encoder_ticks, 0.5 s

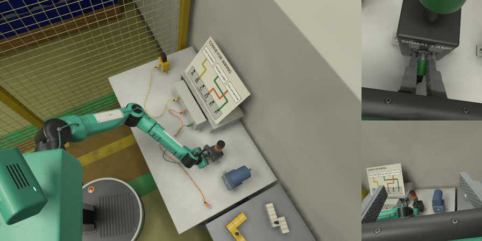R joints 47 46 8 142 -108 82 32, 463 -247 660, 81 57 -15, 56 -83 -10, 110. L joints 51 25 -75 73 18 -63 78, 747 194 54, 61 18 -77, 29 -96 0, 13. Torso joints 779. Base. Camera 469 -140 1460, 10 38 -92, 99 -16 5
2584,2573,2136,3660,824,2979,2409,110,2626,2337,1197,2875,2251,1331,2931,13,779,0,0,2048

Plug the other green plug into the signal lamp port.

2583,2572,2135,3659,823,2978,2408,110,2629,2335,1199,2863,2246,1344,2930,0,779,0,0,2048
